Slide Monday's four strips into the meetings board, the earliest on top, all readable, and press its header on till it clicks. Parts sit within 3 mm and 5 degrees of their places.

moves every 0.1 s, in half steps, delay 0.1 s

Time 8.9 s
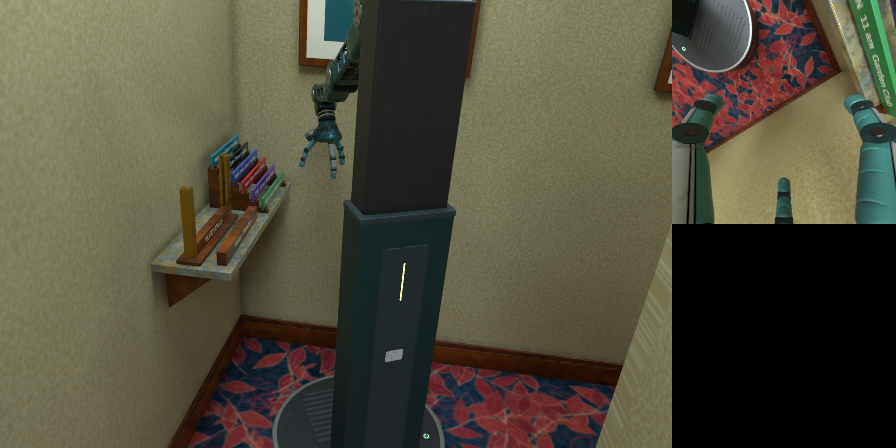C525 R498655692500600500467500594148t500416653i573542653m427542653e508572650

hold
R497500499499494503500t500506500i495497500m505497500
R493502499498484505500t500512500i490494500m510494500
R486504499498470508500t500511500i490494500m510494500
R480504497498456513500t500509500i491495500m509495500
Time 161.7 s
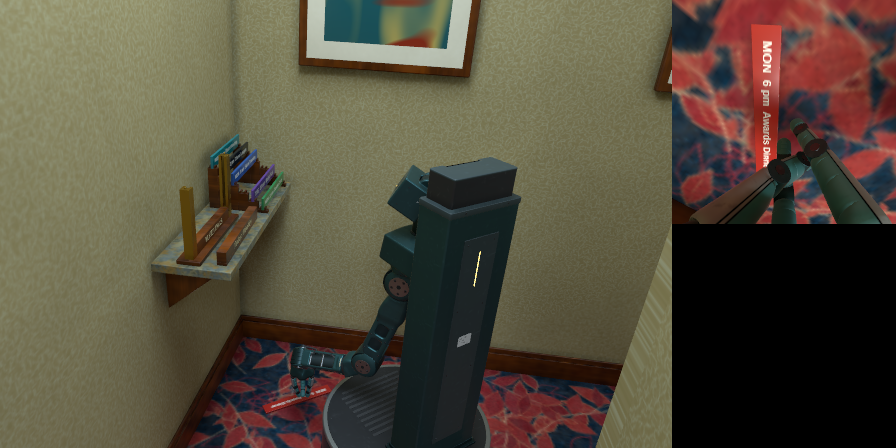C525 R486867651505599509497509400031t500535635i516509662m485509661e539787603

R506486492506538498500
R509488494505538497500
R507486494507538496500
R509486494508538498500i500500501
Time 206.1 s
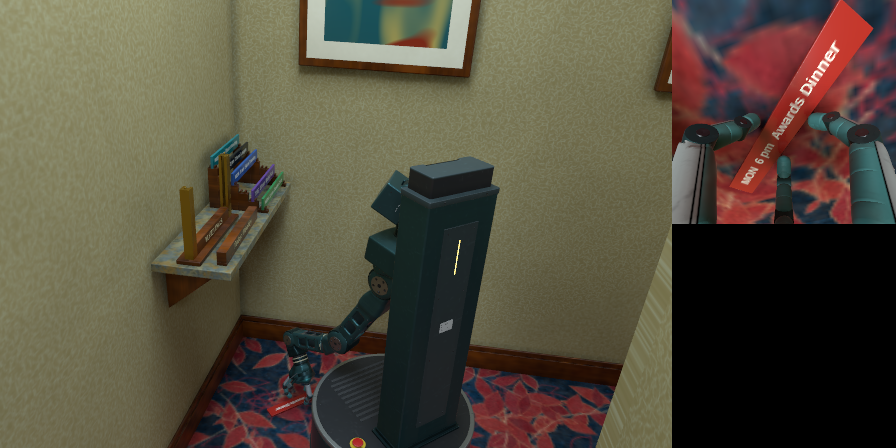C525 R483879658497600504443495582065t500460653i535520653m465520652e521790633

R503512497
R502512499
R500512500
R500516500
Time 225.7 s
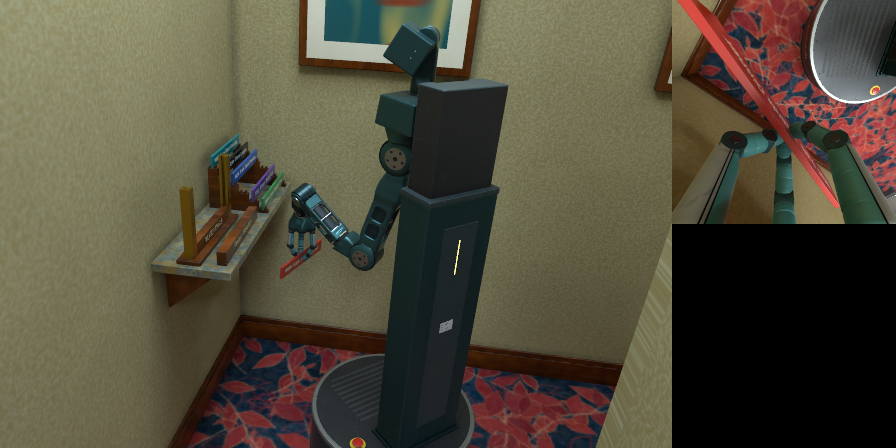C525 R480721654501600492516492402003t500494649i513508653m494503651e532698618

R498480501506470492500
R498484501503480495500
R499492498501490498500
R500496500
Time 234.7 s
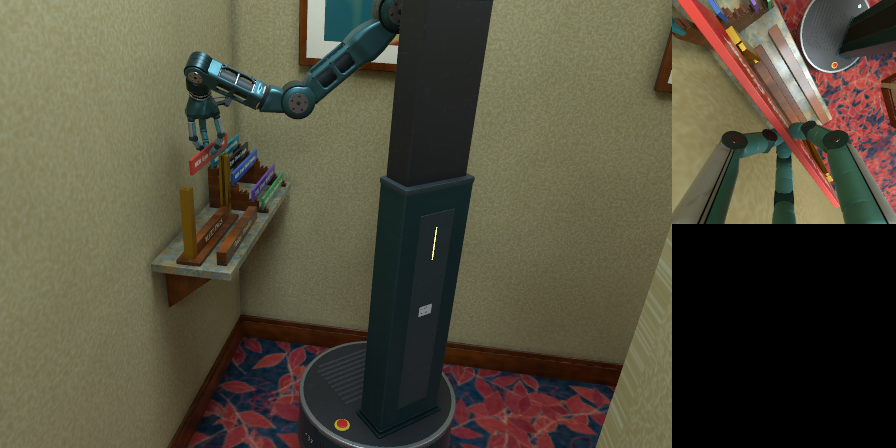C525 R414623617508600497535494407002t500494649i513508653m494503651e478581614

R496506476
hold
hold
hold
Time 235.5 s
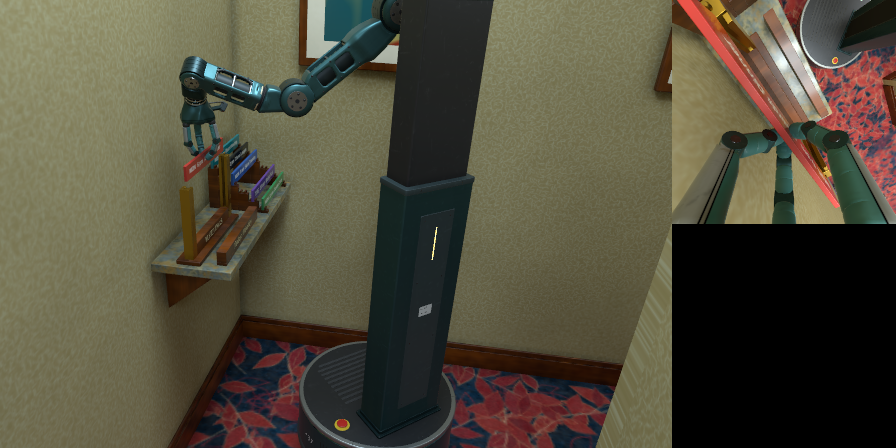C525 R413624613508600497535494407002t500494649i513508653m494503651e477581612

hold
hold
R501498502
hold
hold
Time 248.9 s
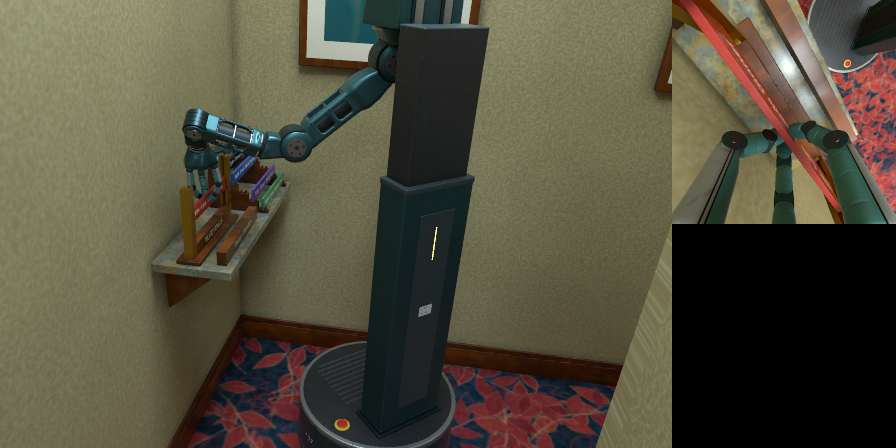C525 R413656614508600502534499406002t500494649i513508653m495503651e477612611

hold
hold
R502502499
R502512499e500514500
R500528500e500530500
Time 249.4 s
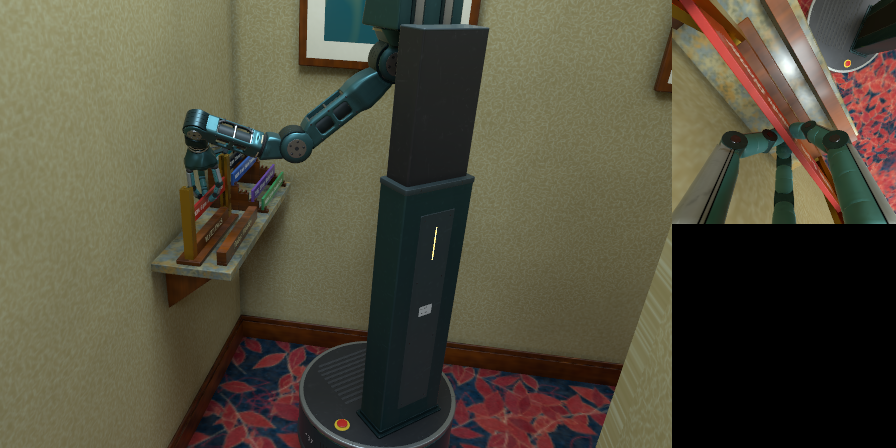C525 R413657614508600502534499406002t500494649i513508653m495503651e477613611

R500544500e500544500
R500552500e500546500
R500552500e502546499
R500544500e500544500
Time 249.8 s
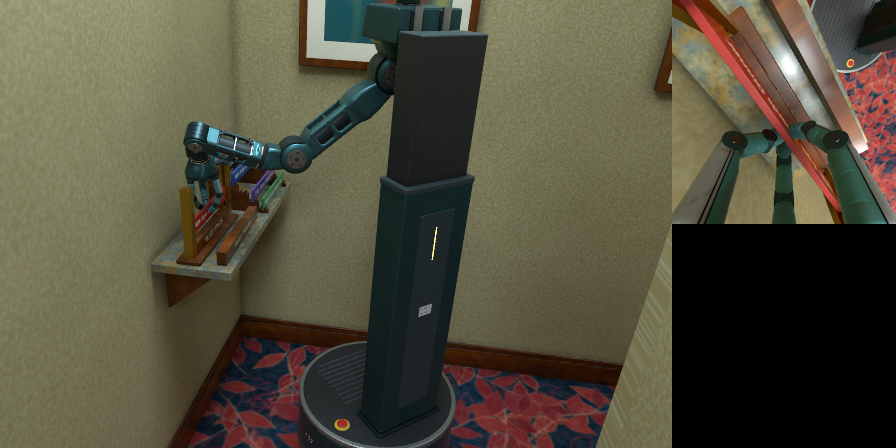C525 R413667613508600502534499406002t500494649i513508653m495503651e478622611

R500528500e498540501
R500512500
hold
hold
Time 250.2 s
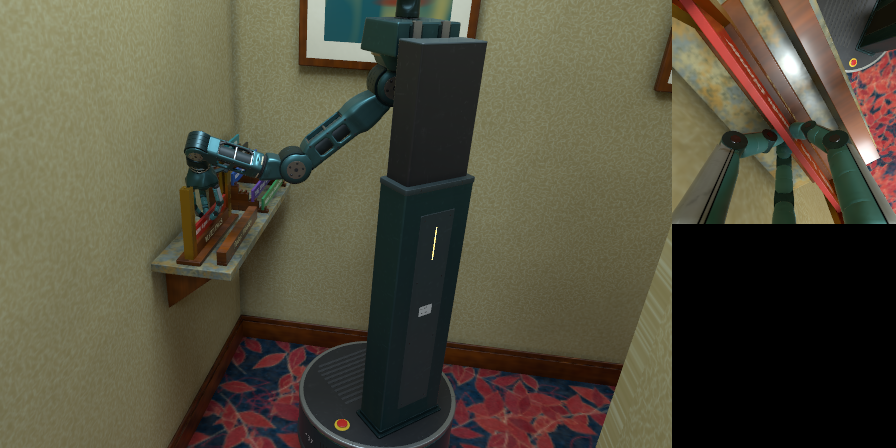C525 R413670613508600502534499406002t500494649i513508653m495503651e477627611

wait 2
Rt500513491i471484479m523487481
Rt500506496i480489487m513492489
Rt500493501i495497496m498501498
Rt500487503i504502499m488507501
Rt500486504i504502500m488507502
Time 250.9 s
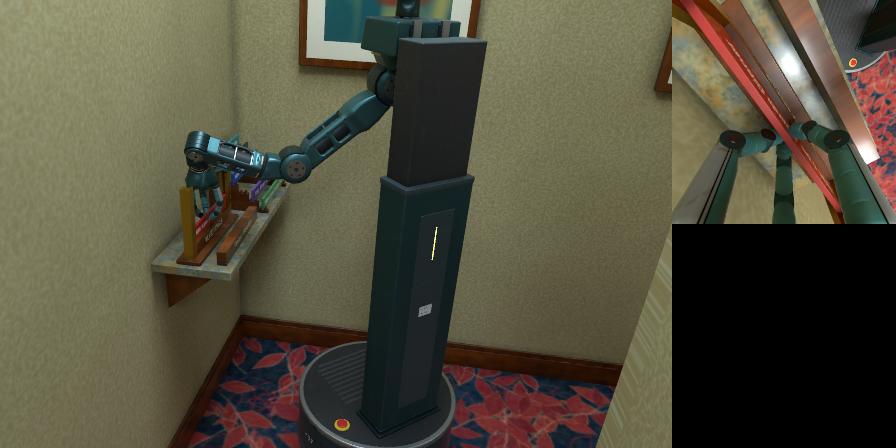C525 R413671613508600502534499406009t500488650i514508652m492505650e477627611

Rt500489503i504502500m488507503
Rt500497501m495503501
hold
Rm501500500
hold
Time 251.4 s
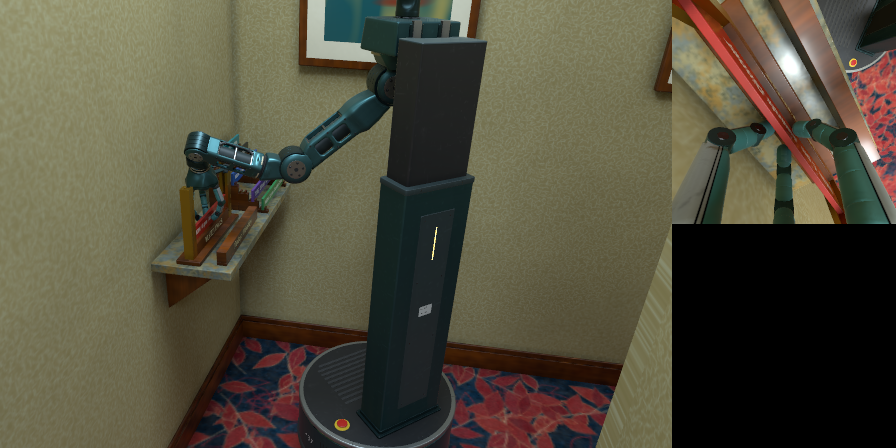C525 R413671613508600502534499406025t500479652i518510652m482510652e477627611

Ri499500500
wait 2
R500498500
R500492500e500492500
R500482500e500482500
R500468500e500468500
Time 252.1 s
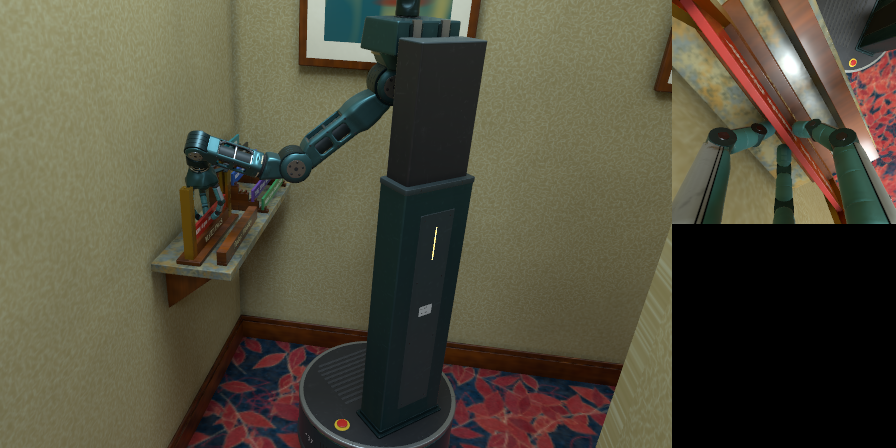C525 R413669613508600502534499406025t500479652i518510652m482510652e477626611

R502458499e500460500
R502448499e500454500
R502444501e498454501
R501450502e498454501
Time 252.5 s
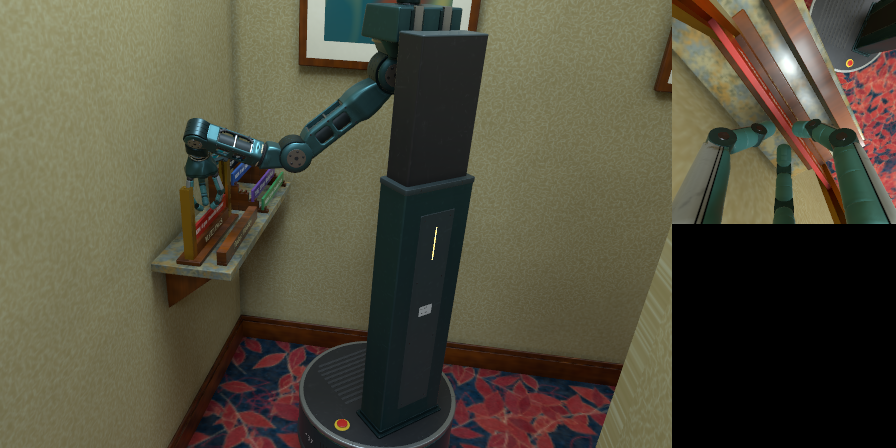C525 R413659613508600502534499406025t500479652i518510652m482510652e477617611

R500456500e500456500
R500458500e500456500
R500458500e500456500
R500458500e500456500
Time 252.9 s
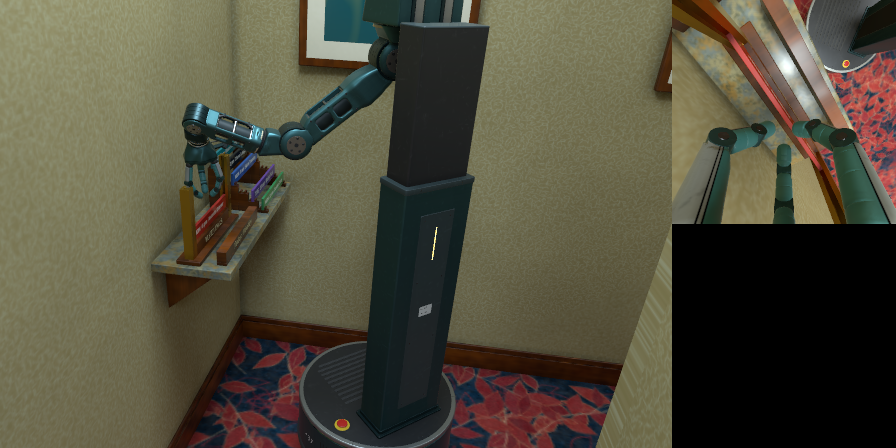C525 R413650613508600502534499406025t500479652i518510652m482510652e477608611

R500456500e500456500
R500454500e500456500
R500458500e500456500
R500456500e500456500
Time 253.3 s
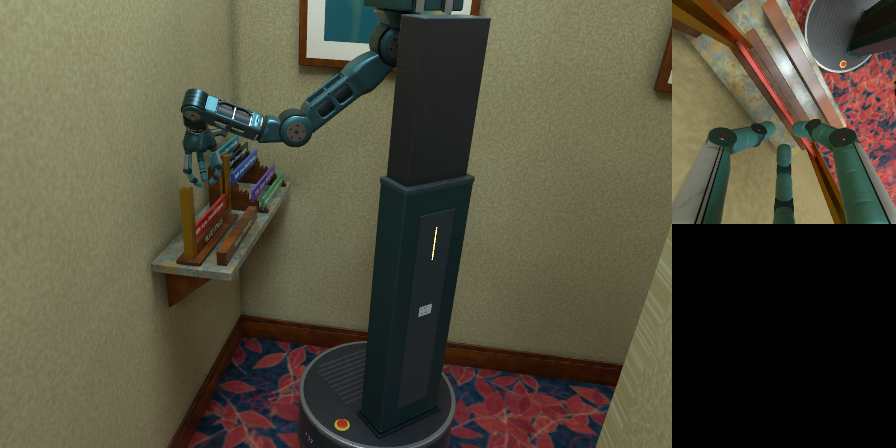C525 R413641613508600502534499406025t500479652i518510652m482510652e477599611

R500458500e500456500
R500456500e500456500
R500458500e500456500
R500456500e500456500
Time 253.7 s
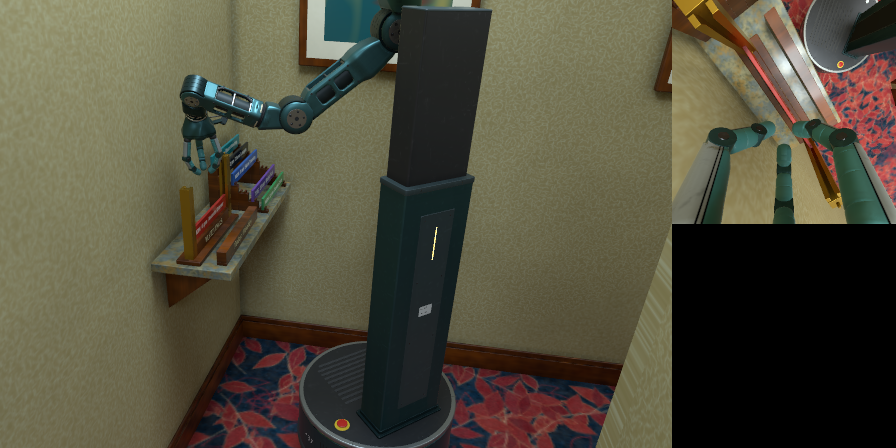C525 R413632613508600502534499406025t500479652i518510652m482510652e477590611

R500456500e500458500
R500462500e502460499
R502472501e502462501
R502486501
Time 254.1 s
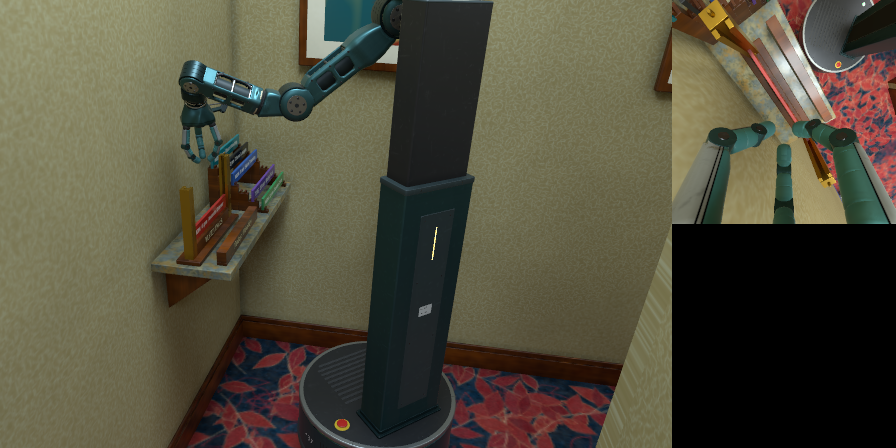C525 R413624613508600502534499406025t500479652i518510652m482510652e477581611

hold
hold
hold
hold
R499498504t500499500i501501500m499501500
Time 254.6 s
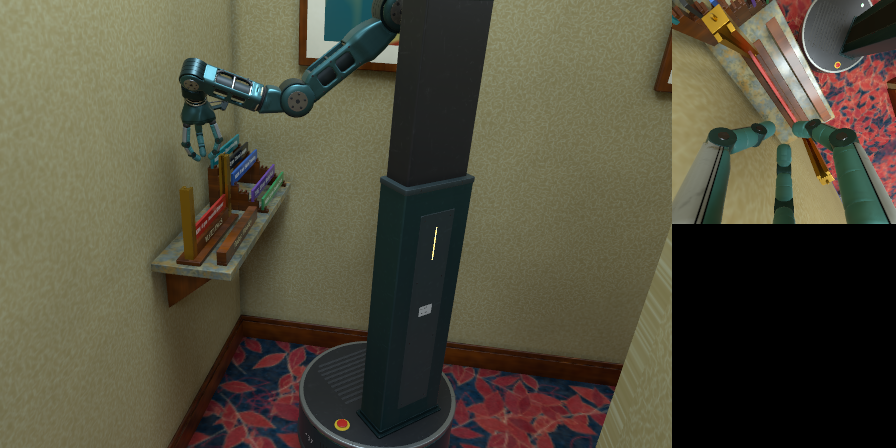C525 R413624614508600502534499406025t500479652i518510652m482510652e477581611

R501500527501500504500
R502500553500500506500
R503498580500498508500
R504494598501498512500
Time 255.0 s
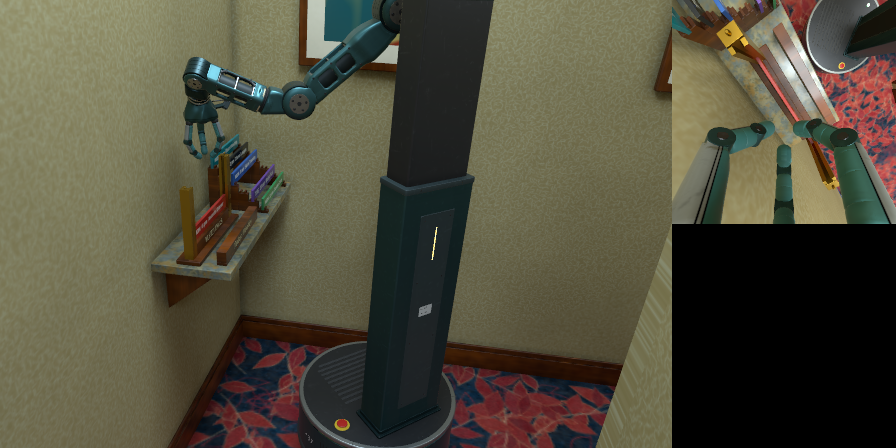C525 R413624623504600502535500406027t500478652i519511652m481511652e480584616

R503496605502500514500
R506500606501500512500
R505502604501498512500
R508506608501498512500
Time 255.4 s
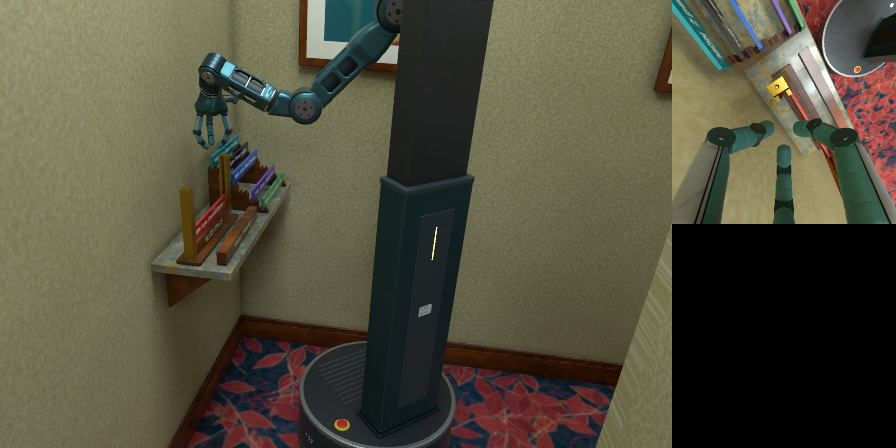C525 R414624644495600502535504407027t500478652i519511652m481511652e485590627

R505508611502498514500
R503512611502500514500
R501514610502500514500
R500514608501500512500
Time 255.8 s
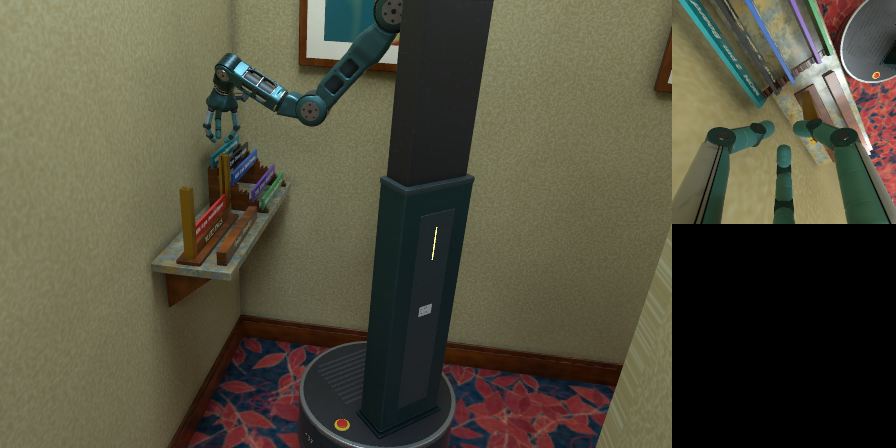C525 R414626667486599503535507407027t500478652i519511652m481511652e489593637

R498512606503498512500
R497512604504498514500
R496516607502498514500
R496524607502500514500
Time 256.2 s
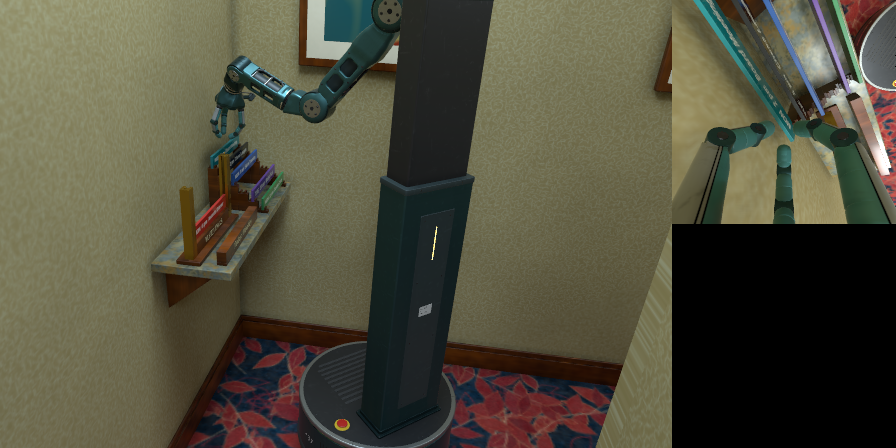C525 R414629689478597503536511407027t500478652i519511652m481511652e492592646

R494530599501500512500
R492534587501500510500
R491526565503500510500
R495516543
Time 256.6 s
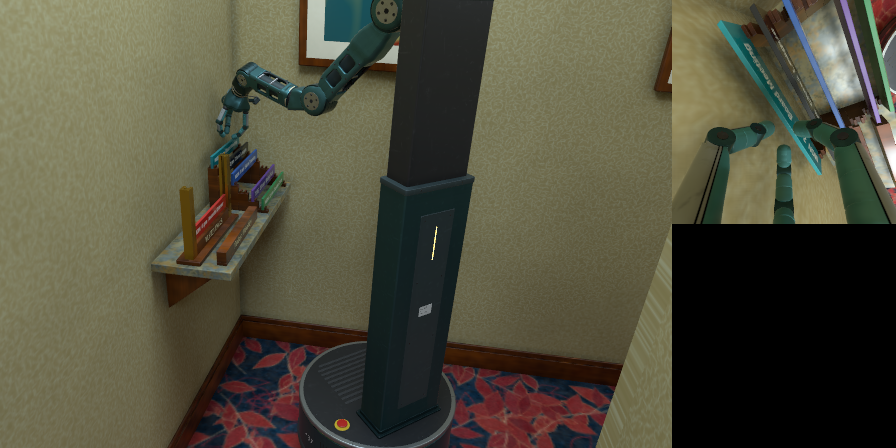C525 R412635707471596504535514407027t500478652i519511652m481511652e492589655

R497506519501500504500
hold
R499500498
hold
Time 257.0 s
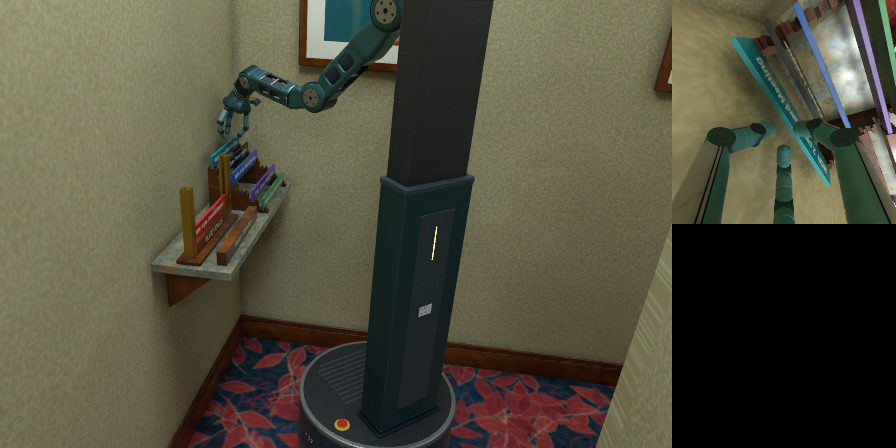C525 R411636710469595504535515408027t500478652i519511652m481511652e491588656

hold
hold
R494510487
R489522476
R489528474502498499500
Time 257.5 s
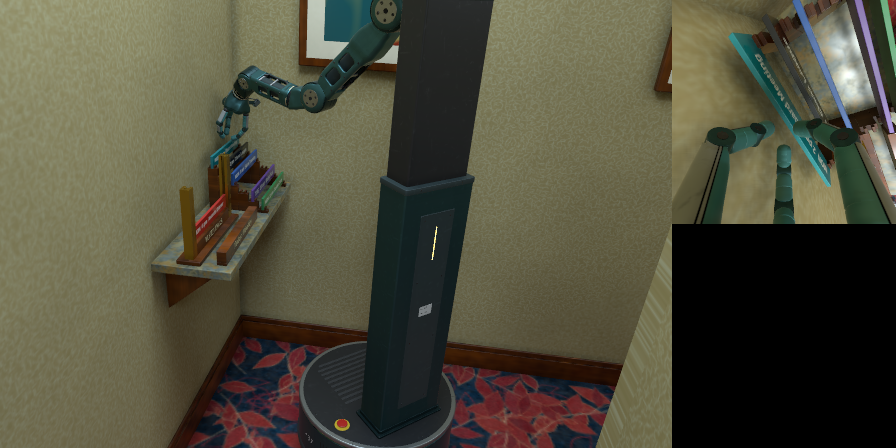C525 R410638707469595504535515408027t500478652i519511652m481511652e491588655

R491526482
R495528489
R497528495
R498526499
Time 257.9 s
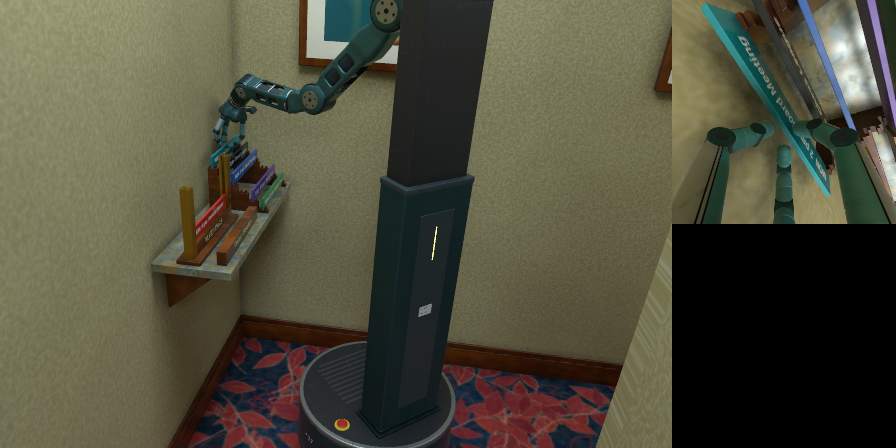C525 R409643704470595505536516408027t500478652i519511652m481511652e491589654

R500520500
R500512500
hold
hold
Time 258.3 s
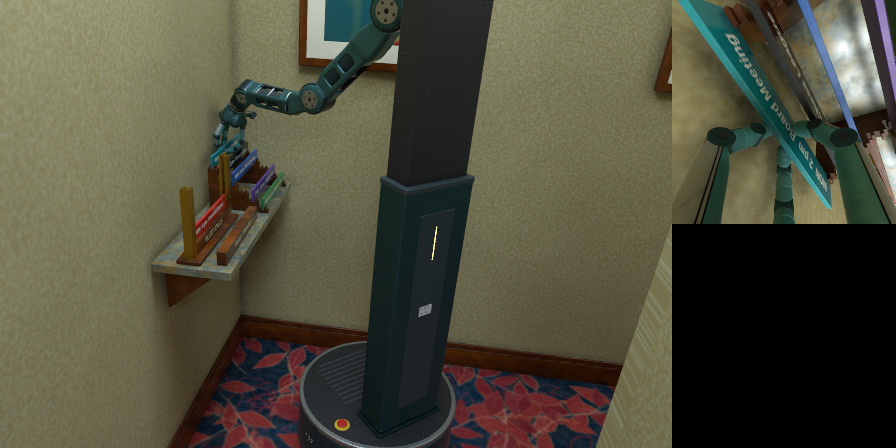C525 R409646704469595505536516408027t500478652i519511652m481511652e490589654

hold
Rt500505500i496498500m504498500
hold
Rt500505500m504498500
Rt500505500i496498500m504497500
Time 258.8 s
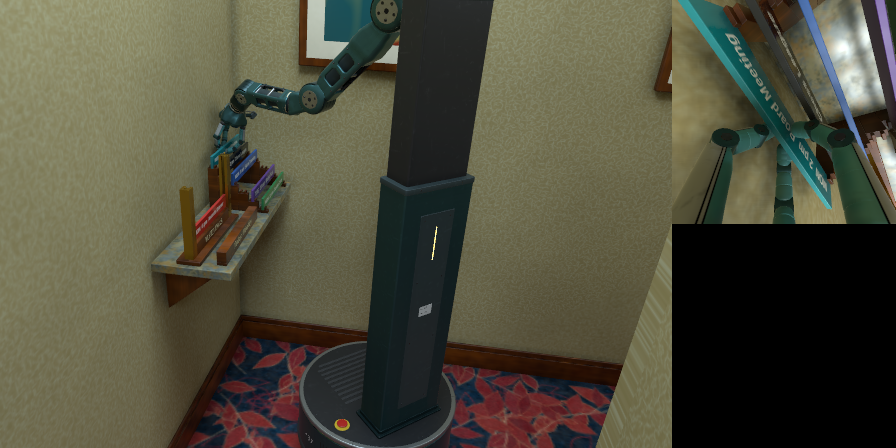C525 R409646704469595505536516408019t500483653i515509652m484509652e490589654

Rt500505500i496498500m504498500
Rt500505500i496498500m504497500
Rt500506500i501500500m505497500
Rt500506500m505497500
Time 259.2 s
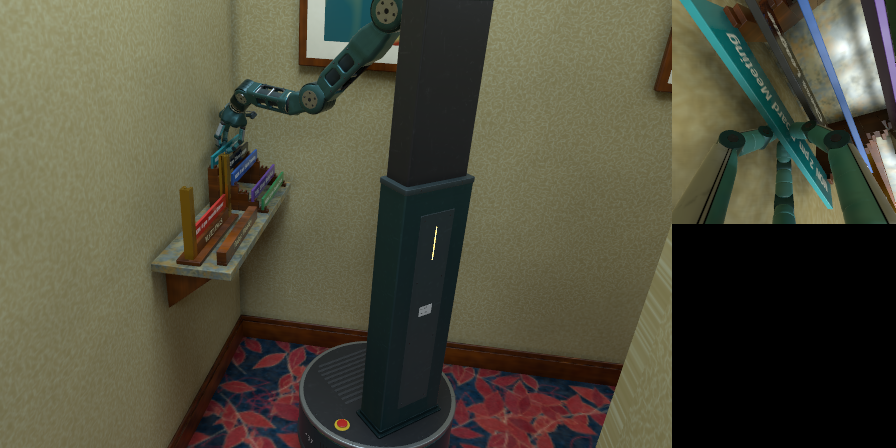C525 R409646704469595505536516408012t500488653i514508653m488507653e490589654

Rt500507499m505497499
Rt500506499m506497499
Rt500505497i494497497m505497497
Rt500512493i483490491m515491490
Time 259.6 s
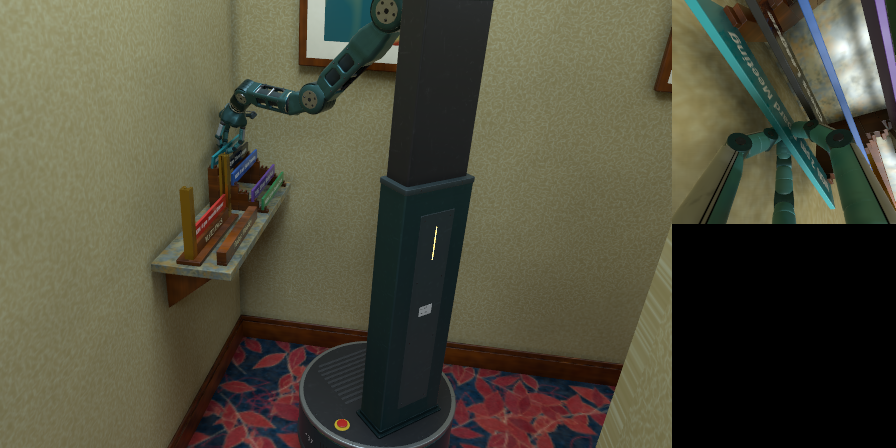C525 R409646704469595505536516408007t500493653i516509653m493504653e490589654

Rt500520487i474485483m524486481
R502488499t500522485i472484480m526485478
R504468499m525485479
R505448497t500521486
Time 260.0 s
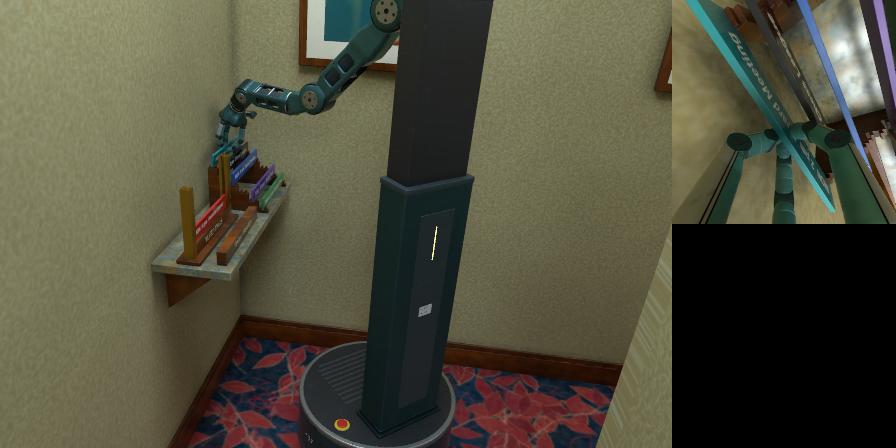C525 R409644705470595505536516408003t500494652i514508652m494503651e491589654

R507436494499500498500
R513426486499500496500
R523414477498500492500
R530418457499500488500
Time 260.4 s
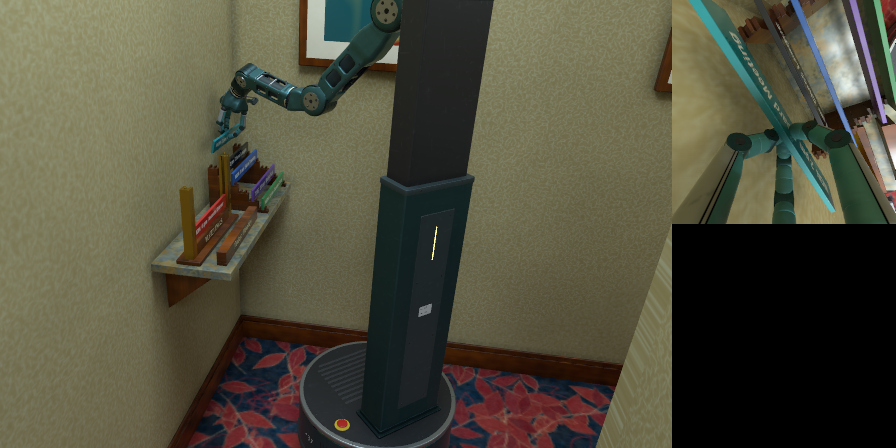C525 R412629702472596504536515408002t500494652i514508652m494503651e492590652

R526432429498500486500
R517458402496500486500
R503480387497500488500
R496496385499500488500
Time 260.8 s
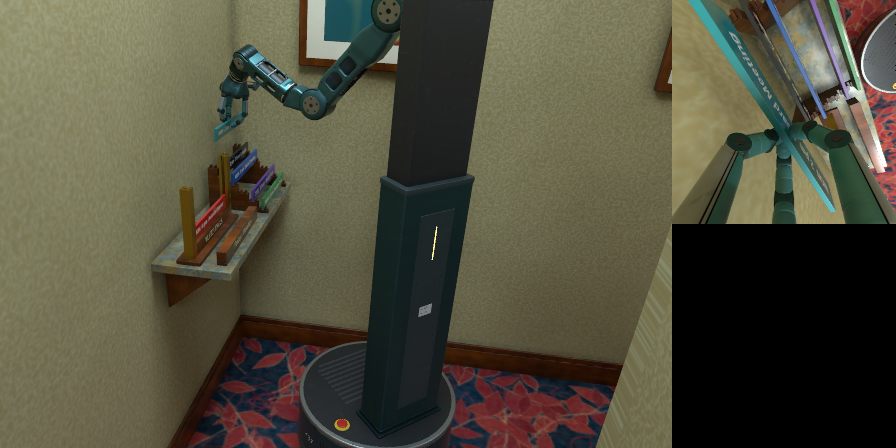C525 R416619684480598503537511408002t500494652i514508652m494503651e491592645

R496504387499500490500
R499504388497500490500
R500502384497500490500
R500498384497500490500
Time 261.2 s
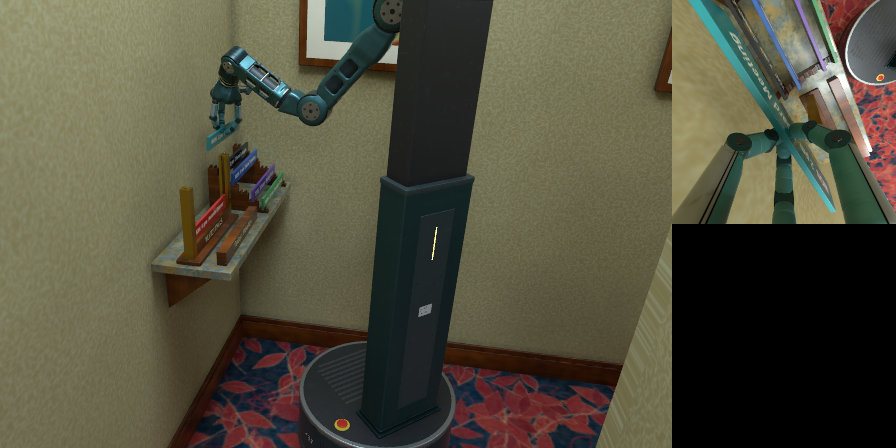C525 R416620661486599502537507408002t500494652i514508652m494503651e489593634

R498498387497500490500
R497500389497500490500
R494500388499500490500
R494502394500500492500
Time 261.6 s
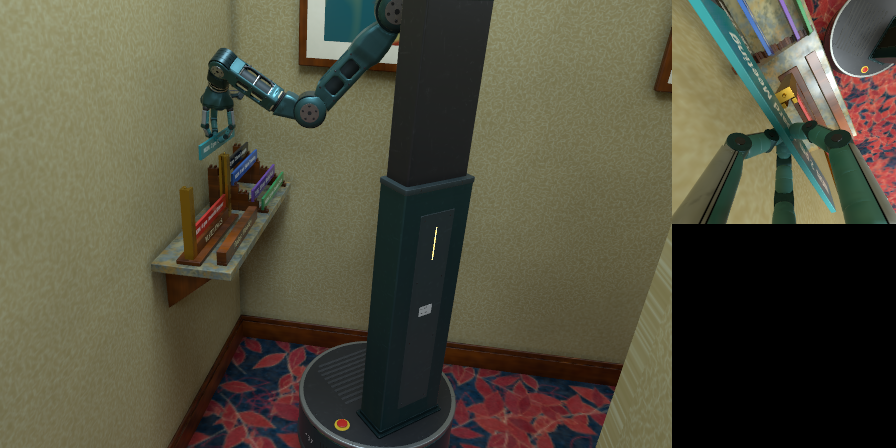C525 R415620638493600502538504407002t500494652i514508652m494503651e486591624

R493502405498500492500
R495506419
R494508433499500496500
R496514447
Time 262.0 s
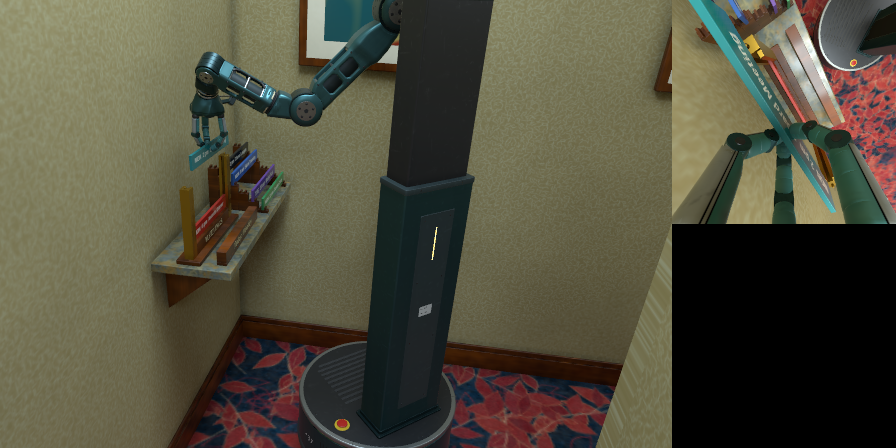C525 R414621620497600501538502407002t500494652i514508652m494503651e483587615

R496514455
R497512468
hold
hold
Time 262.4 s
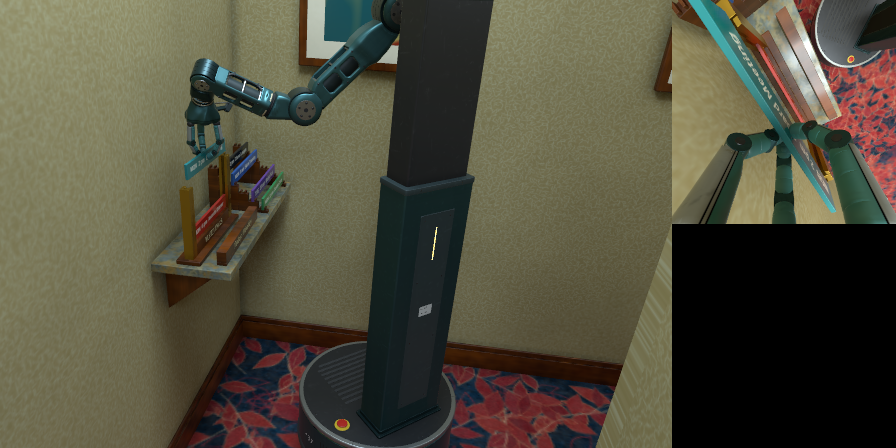C525 R413624613497600501538502407002t500494652i514508652m494503651e483586612

hold
hold
hold
R501498496501498504500
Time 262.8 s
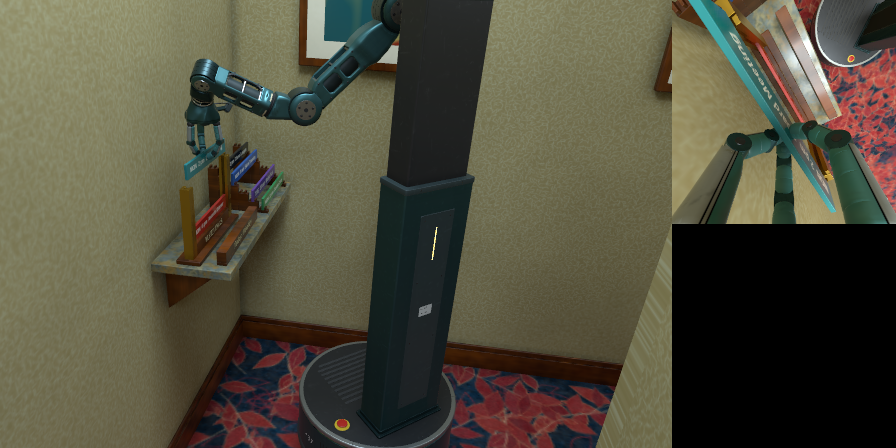C525 R413624614497600501538502407002t500494652i514508652m494503651e483586612

R502498493504496507500
R503498495
hold
hold
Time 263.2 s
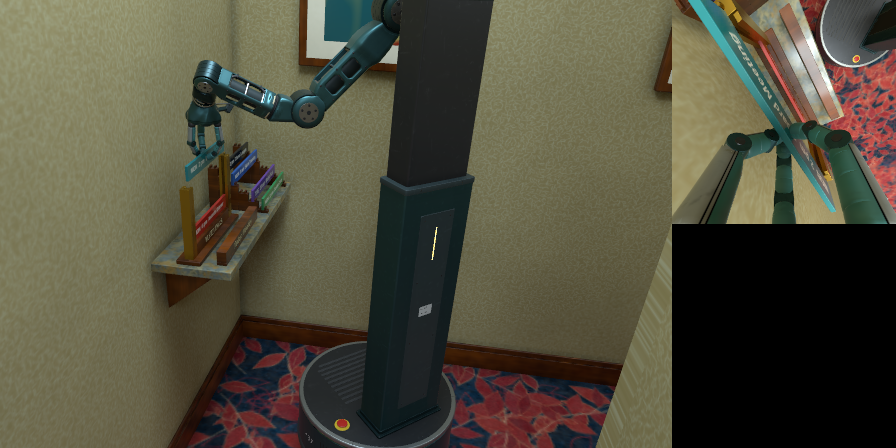C525 R414624613494600503539505408002t500494652i514508652m494503651e484588611

hold
R500502500
R500508500e502508499
R500512500501500502500e502514499
hold
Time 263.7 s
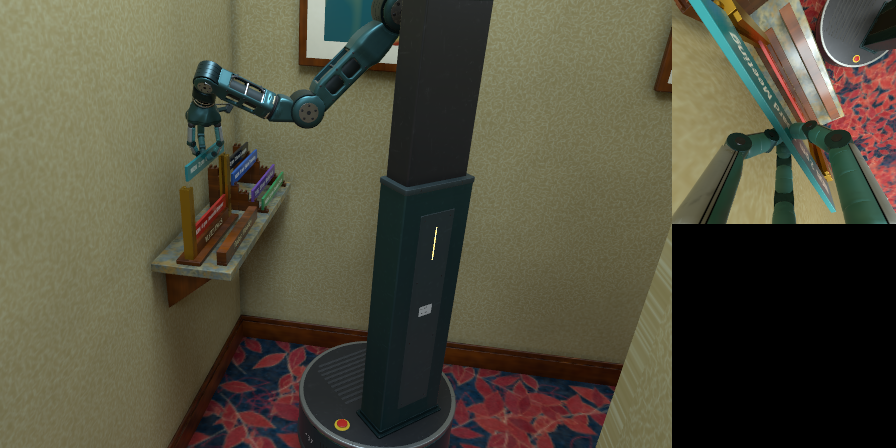C525 R413625613494600503539505408002t500494652i514508652m494503651e485589611

hold
hold
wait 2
R502500501
hold
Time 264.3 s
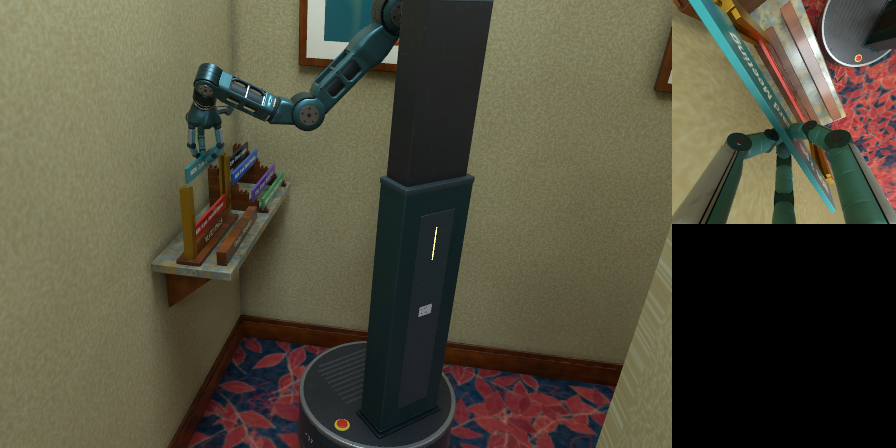C525 R413625613493600503539506408002t500494652i514508652m494503651e485590611

R501500502
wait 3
R500502500
R500506500e498508499
R502506499
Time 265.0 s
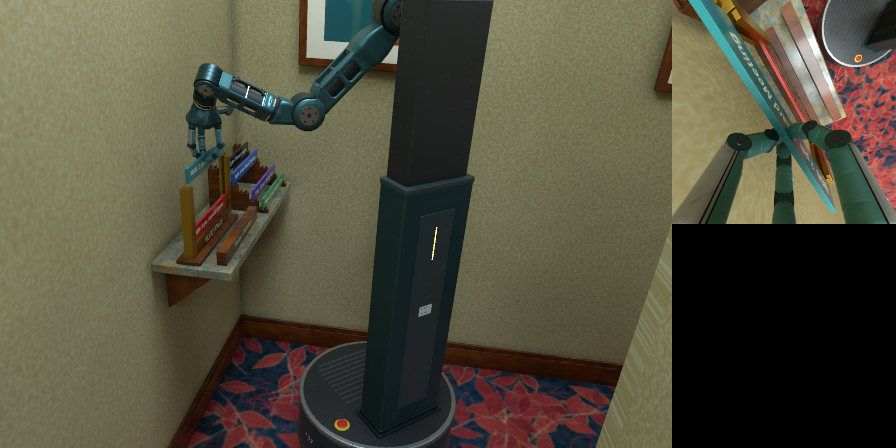C525 R413626613493600503539506408002t500494652i514508652m494503651e485590611

hold
hold
hold
R500500500
hold
